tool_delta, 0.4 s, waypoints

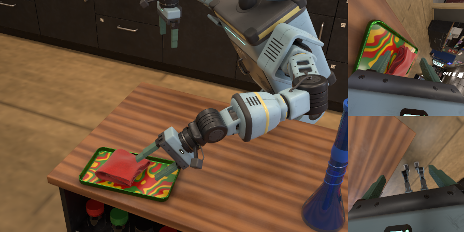R -13 686 1473, 0 100 0, -35 0 94, 110. L -59 819 923, -79 59 -12, -60 -80 -2, 75. Camera 891, 1 57 82, 100 -1 0

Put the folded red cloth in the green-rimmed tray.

R500500500 L474497491501500500500
